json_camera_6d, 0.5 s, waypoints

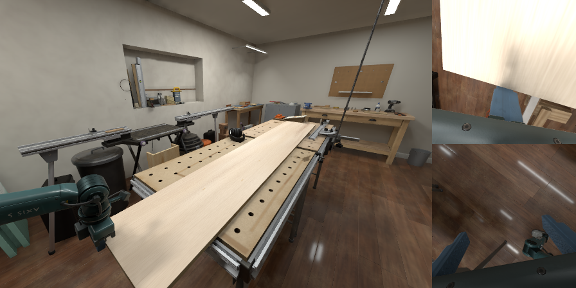R 483 229 160, 23 85 48, 18 45 -87, 110. L -346 304 480, -18 91 38, 76 37 -52, 0. Base. Head 11 20. Camera 458, 0 -94 -34
{"right": {"position": [0.483, 0.229, 0.160], "rotation": [0.958, -0.284, 0.047, 0.177, 0.451, -0.875], "gripper": 0.110}, "left": {"position": [-0.346, 0.304, 0.480], "rotation": [0.618, -0.196, 0.762, 0.765, 0.374, -0.524], "gripper": 0.000}, "base": [0.000, 0.000, 0.000], "head": [0.194, 0.355]}

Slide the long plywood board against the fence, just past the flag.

{"right": {"position": [0.485, 0.230, 0.163], "rotation": [0.959, -0.280, 0.050, 0.176, 0.447, -0.877], "gripper": 0.110}, "left": {"position": [-0.331, 0.296, 0.493], "rotation": [0.628, -0.227, 0.745, 0.762, 0.374, -0.529], "gripper": 0.000}, "base": [0.000, 0.000, 0.001], "head": [0.194, 0.355]}
